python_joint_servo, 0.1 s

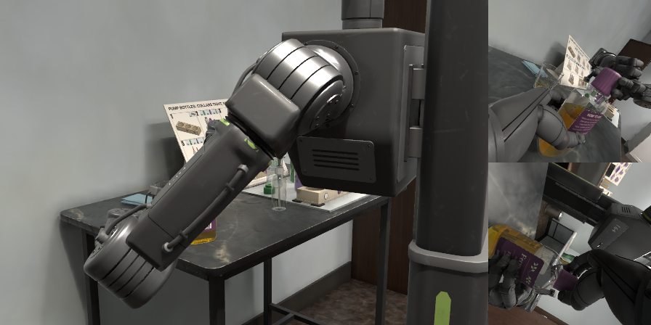R joints 44 48 -54 98 139 -76 -164, 419 -72 151, 21 94 -26, -97 22 3, 25, tips 12 22 104, 21 59 105, 3 59 105, -8 36 47, -18 35 43. L joints 35 29 -62 88 127 -40 -8, 420 -67 62, -59 -78 -22, -79 61 -3, 39, tips 13 -14 105, 18 -66 106, 4 -65 106, -11 -64 103, -23 -61 92. Torso joints 650. Base. Camera -190 805 397, 48 -85 -20, -87 -49 -1
right.servo_j([0.764, 0.840, -0.944, 1.713, 2.428, -1.332, -2.870])
right.gripper.move(0.025)
right.move_thumb(0.012, 0.022, 0.104)
right.move_index(0.021, 0.059, 0.105)
right.move_middle(0.003, 0.059, 0.105)
right.move_ring(-0.008, 0.036, 0.047)
right.move_little(-0.018, 0.035, 0.043)
left.servo_j([0.616, 0.502, -1.081, 1.530, 2.220, -0.701, -0.138])
left.gripper.move(0.039)
left.move_thumb(0.013, -0.014, 0.105)
left.move_index(0.018, -0.066, 0.106)
left.move_middle(0.004, -0.065, 0.106)
left.move_ring(-0.011, -0.064, 0.103)
left.move_little(-0.023, -0.061, 0.092)
torso.move(0.650)
base.move(0.000, 0.000, 0.000)

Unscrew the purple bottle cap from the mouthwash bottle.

right.servo_j([0.764, 0.840, -0.945, 1.710, 2.425, -1.333, -2.871])
right.gripper.move(0.011)
right.move_thumb(0.013, 0.033, 0.101)
right.move_index(0.019, 0.053, 0.103)
right.move_middle(0.004, 0.054, 0.103)
right.move_little(-0.018, 0.034, 0.043)
left.servo_j([0.617, 0.502, -1.081, 1.527, 2.221, -0.708, -0.140])
left.gripper.move(0.024)
left.move_thumb(0.009, -0.037, 0.099)
left.move_index(0.018, -0.052, 0.103)
left.move_middle(0.004, -0.057, 0.104)
left.move_ring(-0.010, -0.061, 0.102)
left.move_little(-0.023, -0.059, 0.092)
